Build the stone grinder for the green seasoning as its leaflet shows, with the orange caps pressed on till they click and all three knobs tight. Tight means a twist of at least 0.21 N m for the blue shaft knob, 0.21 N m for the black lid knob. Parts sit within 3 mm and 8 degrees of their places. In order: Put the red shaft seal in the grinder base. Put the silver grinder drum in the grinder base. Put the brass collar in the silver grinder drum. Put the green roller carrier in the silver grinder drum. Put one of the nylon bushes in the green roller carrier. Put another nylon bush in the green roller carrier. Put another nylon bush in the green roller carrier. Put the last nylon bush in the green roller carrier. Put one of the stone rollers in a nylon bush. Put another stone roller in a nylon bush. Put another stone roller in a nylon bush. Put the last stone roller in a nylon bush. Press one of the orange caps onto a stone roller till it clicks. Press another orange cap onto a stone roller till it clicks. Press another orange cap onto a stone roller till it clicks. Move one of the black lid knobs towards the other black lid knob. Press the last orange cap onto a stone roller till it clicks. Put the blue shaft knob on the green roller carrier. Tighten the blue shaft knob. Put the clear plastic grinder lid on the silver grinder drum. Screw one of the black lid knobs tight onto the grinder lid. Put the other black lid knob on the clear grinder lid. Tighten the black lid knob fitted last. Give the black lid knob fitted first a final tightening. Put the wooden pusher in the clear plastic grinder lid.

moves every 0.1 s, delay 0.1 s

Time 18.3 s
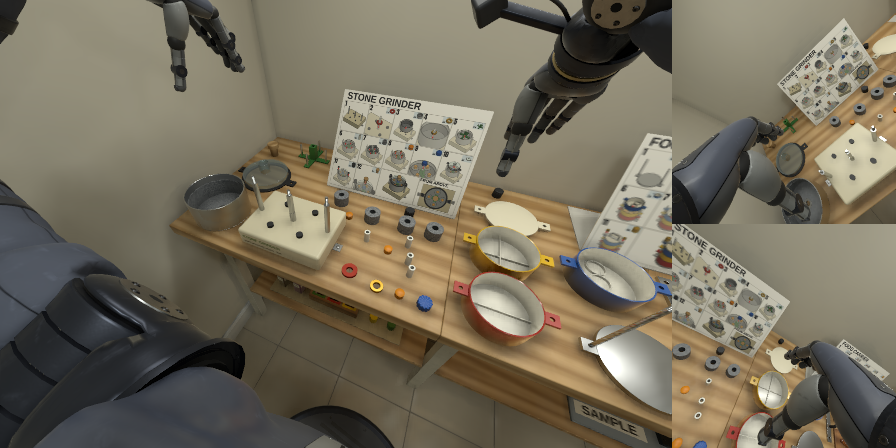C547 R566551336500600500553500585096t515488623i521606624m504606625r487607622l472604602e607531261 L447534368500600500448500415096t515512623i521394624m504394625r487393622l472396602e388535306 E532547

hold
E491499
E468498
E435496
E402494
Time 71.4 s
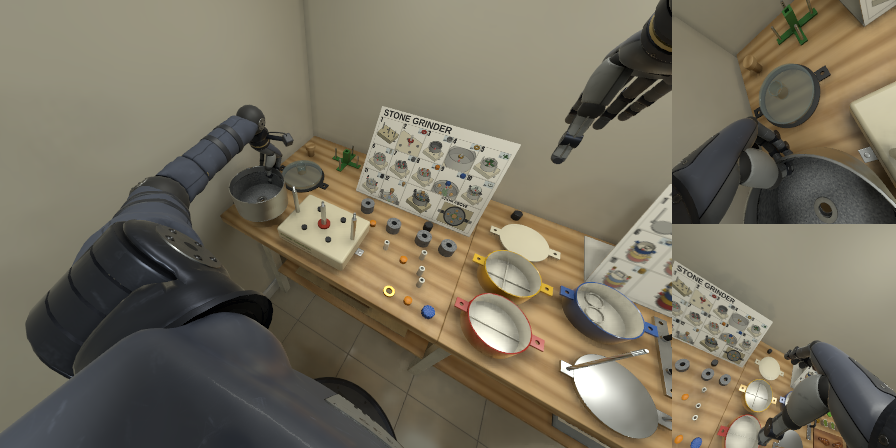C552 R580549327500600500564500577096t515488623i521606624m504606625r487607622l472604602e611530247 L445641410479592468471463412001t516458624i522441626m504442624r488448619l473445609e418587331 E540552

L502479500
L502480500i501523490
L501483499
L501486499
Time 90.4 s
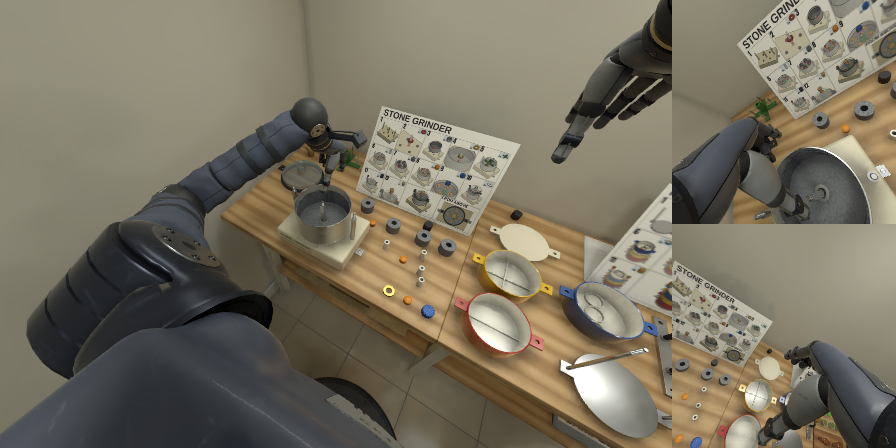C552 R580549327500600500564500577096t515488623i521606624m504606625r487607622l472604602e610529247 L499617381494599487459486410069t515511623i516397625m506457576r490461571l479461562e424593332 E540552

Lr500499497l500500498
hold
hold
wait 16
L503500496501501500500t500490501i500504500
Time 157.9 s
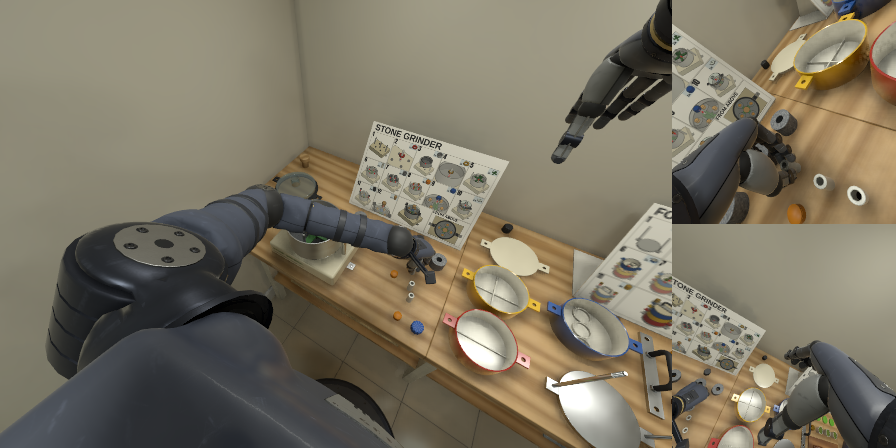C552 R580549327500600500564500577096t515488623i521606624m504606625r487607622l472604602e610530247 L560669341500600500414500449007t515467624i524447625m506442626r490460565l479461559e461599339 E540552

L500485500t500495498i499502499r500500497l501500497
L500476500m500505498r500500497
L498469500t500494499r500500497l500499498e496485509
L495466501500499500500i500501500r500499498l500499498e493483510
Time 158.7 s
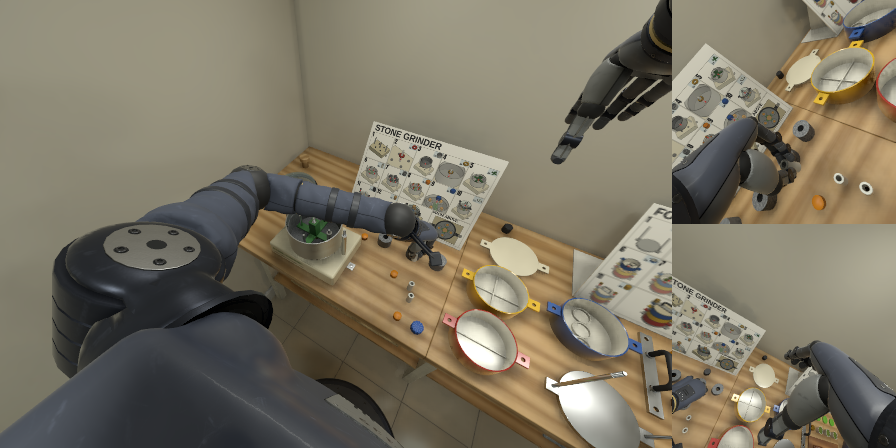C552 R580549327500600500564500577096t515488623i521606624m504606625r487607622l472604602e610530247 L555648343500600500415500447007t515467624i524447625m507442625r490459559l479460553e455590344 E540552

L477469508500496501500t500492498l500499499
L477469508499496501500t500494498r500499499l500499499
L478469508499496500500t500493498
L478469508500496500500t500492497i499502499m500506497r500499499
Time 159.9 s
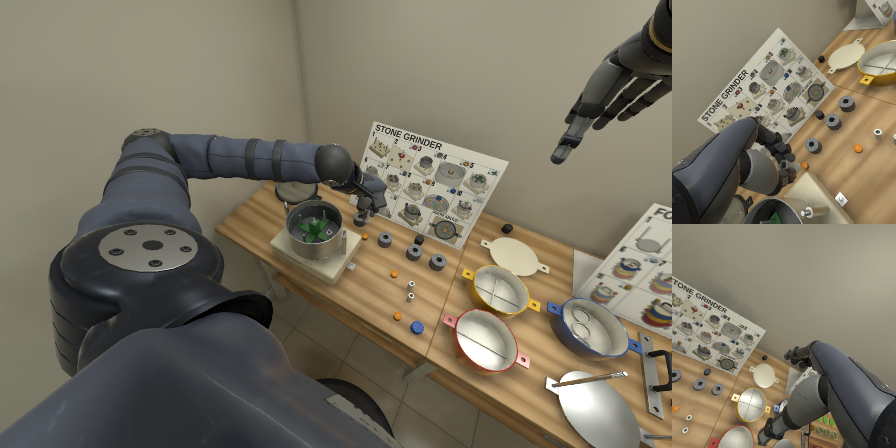C552 R580549327500600500564500577096t515488623i521606624m504606625r487607622l472604602e611530247 L519622355500600500426500432007t515467625i523447625m506443625r490457557l478459552e420569340 E540552

L463499512500496501500
L463500513500495501500
L463500513500495500500
L462500512500496500500
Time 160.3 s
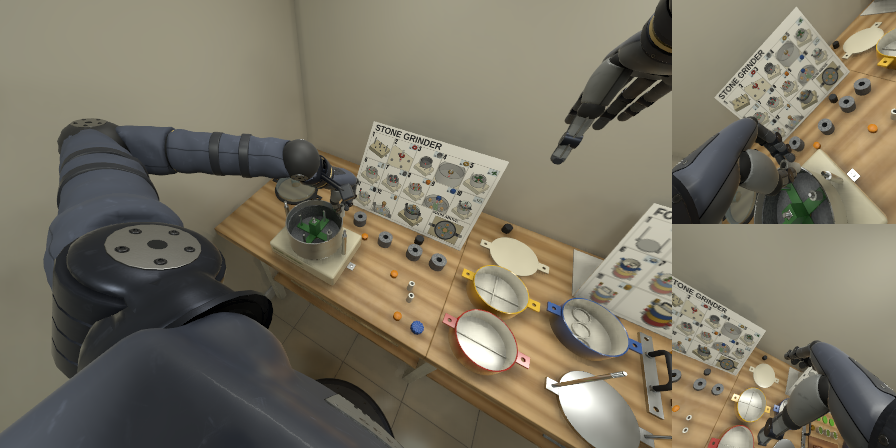C552 R580549327500600500564500577096t515488623i521606624m504606625r487607622l472604602e611530247 L503622360500600500431500427007t515467625i523447625m506443625r490457557l478458552e407560332 E540552

L462500512500496500500
L462500512500495500500
L463500512500495500500e483482479
L465501511500495500500
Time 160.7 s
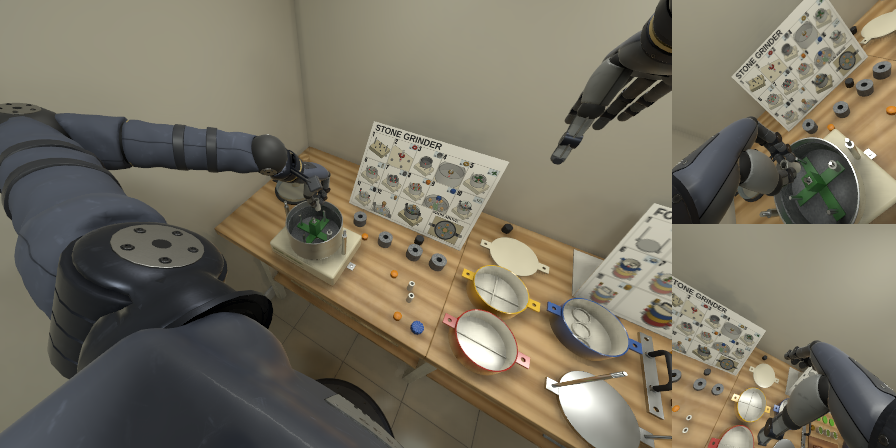C552 R580549327500600500564500577096t515488623i521606624m504606625r487607622l472604602e611530247 L486622366500600500436500423007t515467625i523447625m506443625r490457557l478458552e398550323 E540552

L472506509500496500500
L483516505
L493519502
L499517501
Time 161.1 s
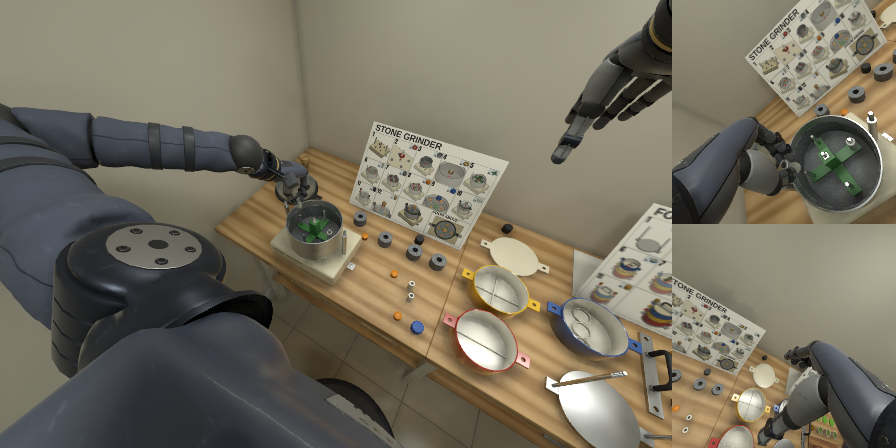C552 R580549327500600500564500577096t515488623i521606624m504606625r487607622l472604602e611530248 L474626370500600500440500420007t515467625i523448625m506443625r490457557l478458552e394545318 E540552

L501510500
L500504499
hold
hold
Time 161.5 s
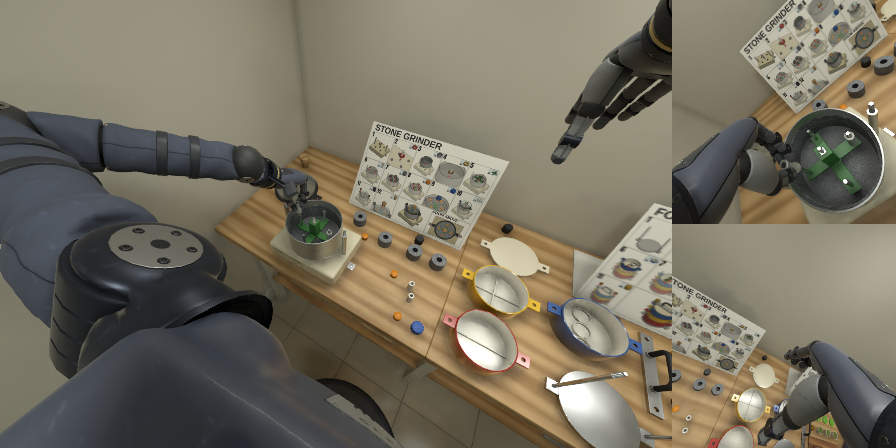C552 R580549327500600500564500577096t515488623i521606624m504606625r487607622l472604602e610530247 L474630369500600500441500420007t515467625i523448625m506443625r490457557l478458552e394546318 E540552

hold
L501501500501500501500
L502503500501500502500
L502504500502500503500
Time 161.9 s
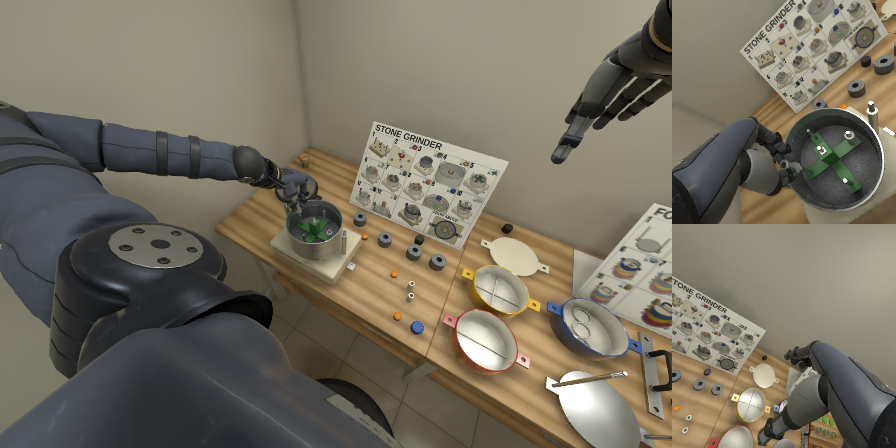C552 R580549327500600500564500577096t515488623i521606624m504606625r487607622l472604602e611530247 L474630370499600501441500420007t515467625i523448625m506443625r490457557l478458552e394546319 E540552

L502505501502500503500t498493498m500506497l501500500
L501505500502500503500
L501505500502500503500
L502505499502500503500
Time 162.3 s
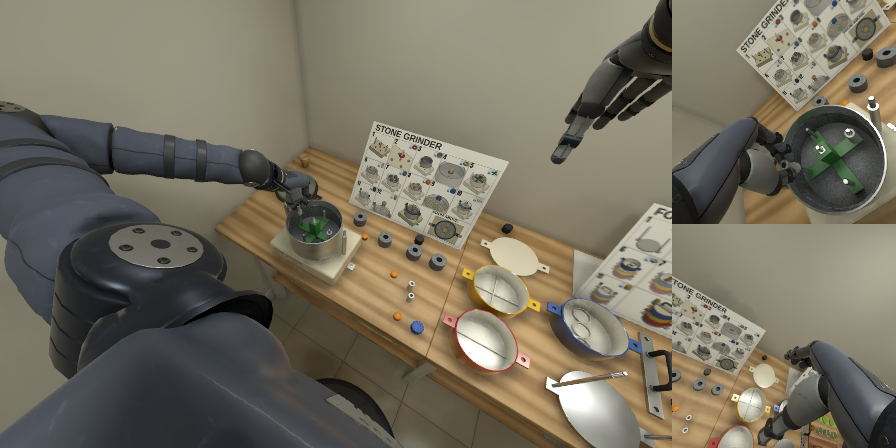C552 R580549327500600500564500577096t515488623i521606624m504606625r487607622l472604602e611530247 L474632370494600504441500420006t514467624i523448625m506443625r490457557l479458552e396549321 E540552

L501506500
L500506500501500502500
L500506500
L501505499
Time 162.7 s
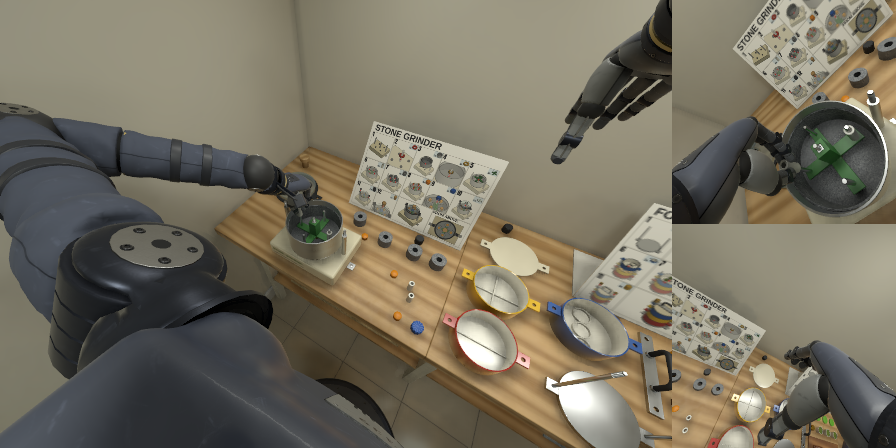C552 R580549327500600500564500577096t515488623i521606624m504606625r487607622l472604602e611530247 L474635370491599505441499420006t514467624i523448625m506443625r490457557l479458552e397550322 E540552

L500505500
L500505500
L500505500
L500505500
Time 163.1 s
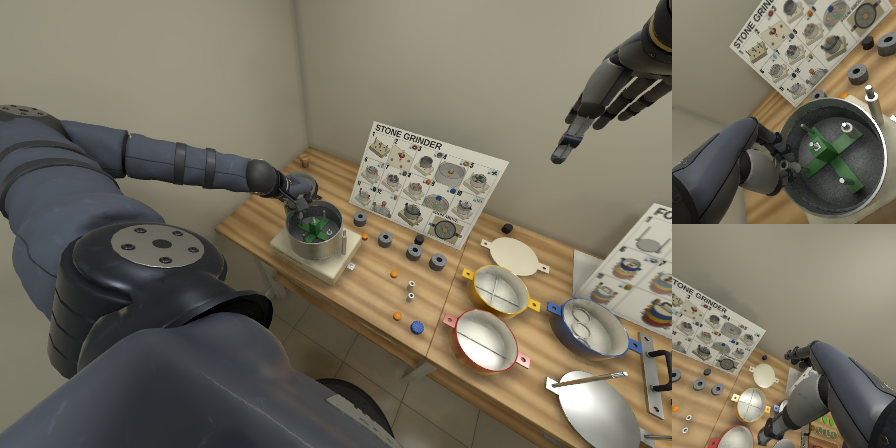C552 R580549327500600500564500577096t515488623i521606624m504606625r487607622l472604602e611530247 L475637370491599505441499420006t514467624i523448625m506443625r490457557l479458552e398551323 E540552

L500505500
L500505499
L500505499
L500505500
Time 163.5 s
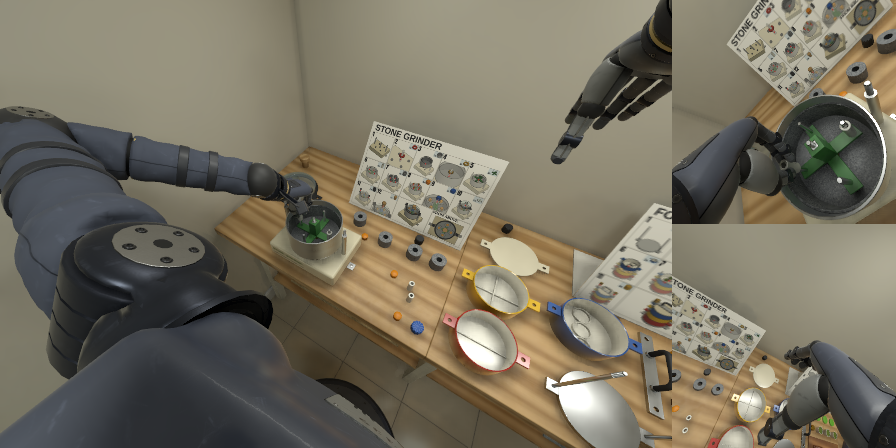C552 R580549327500600500564500577096t515488623i521606624m504606625r487607622l472604602e611530247 L474640370491599506441499420006t514467624i523448625m506443625r490457557l479458552e398552324 E540552

L500506500
L500506500
L500505500
L500505500
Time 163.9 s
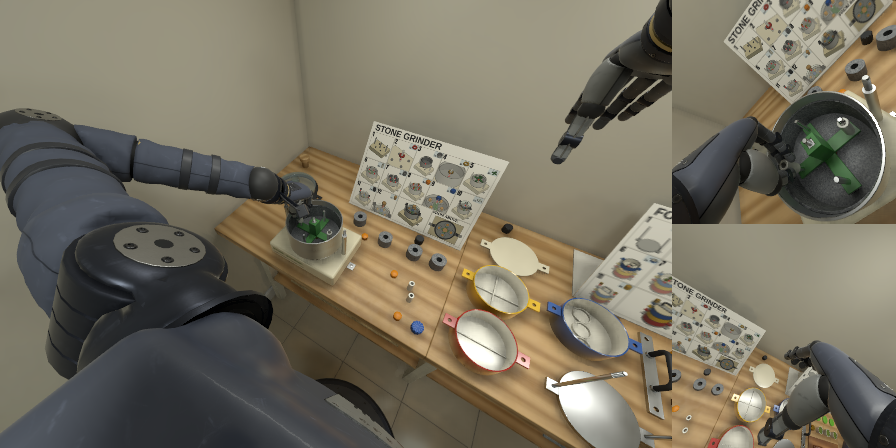C552 R580549327500600500564500577096t515488623i521606624m504606625r487607622l472604602e611530247 L474642370491599506441499420006t514467624i523448625m506443625r490457557l479458552e399553325 E540552

L500505500
L500505500
L500505499
L500504499
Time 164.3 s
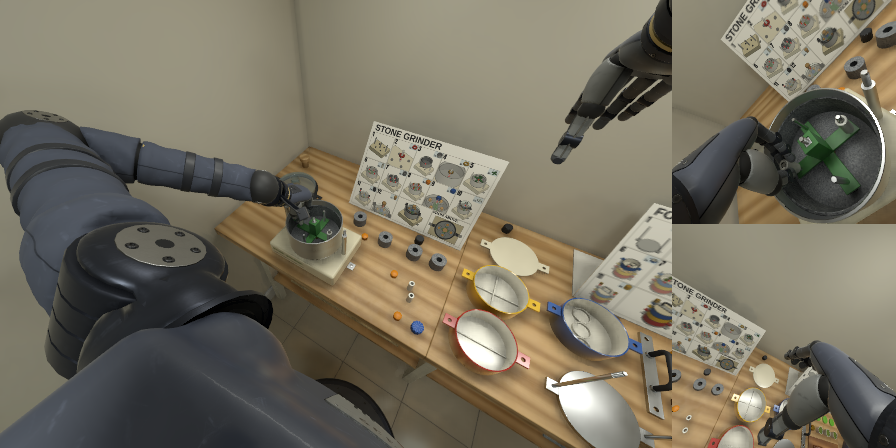C552 R580549327500600500564500577096t515488623i521606624m504606625r487607622l472604602e611530247 L474644370491599506441499420006t514467624i523448625m506443625r490457557l479458552e400554325 E540552

L500502500
hold
Lt500493498
hold
